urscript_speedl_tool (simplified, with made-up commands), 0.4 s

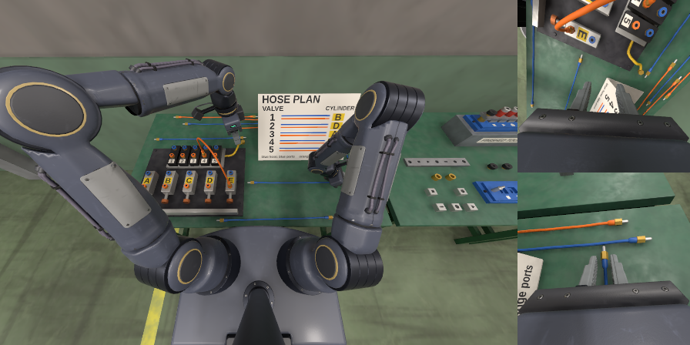R 391 686 356, 77 64 0, 1 0 -100, 22. L -84 477 427, 8 100 3, -32 -1 95, 42. Base. Head 0 60. Camera 715, 0 87 50, 100 0 0

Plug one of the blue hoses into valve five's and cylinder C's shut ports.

right: speedl(in_tool([-0.014, 0.000, 0.022, 0.00, 0.00, 0.00]), a=5)
right: rq_move(204)
left: speedl(in_tool([0.000, 0.000, 0.000, 0.00, 0.00, 0.00]), a=5)
left: rq_move(157)
set_base([0.000, 0.000, 0.000])
set_head([0.00, 0.00])
